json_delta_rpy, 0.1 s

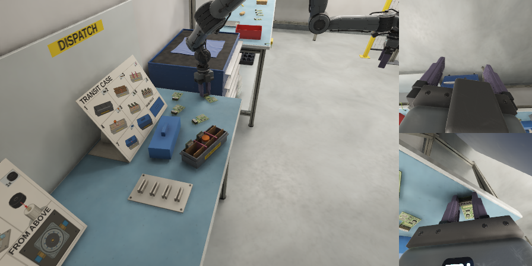R -320 -140 17, 12 -8 -99, 53 85 0, 31. L 461 363 176, 0 0 -100, 0 -100 0, 94. Base. Camera 251 -1174 708, -39 66 -64, 86 50 -1

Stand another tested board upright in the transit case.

{"right": {"grip": 0.26}}
